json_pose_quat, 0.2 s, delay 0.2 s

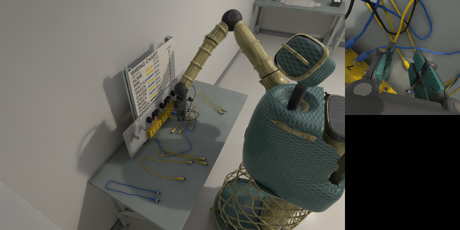R 632 -88 102, 2 2 -100, -60 80 0, 38. Base. Camera 192 824 1109, 35 -63 -70, -90 -44 -5
{"arm": {"position": [0.632, -0.088, 0.102], "rotation": [0.015, -0.314, 0.949, 0.007], "gripper": 0.038}, "base": [0.000, 0.000, 0.000]}

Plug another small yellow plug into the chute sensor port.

{"arm": {"position": [0.620, -0.057, 0.089], "rotation": [-0.020, -0.550, 0.835, -0.010], "gripper": 0.042}}
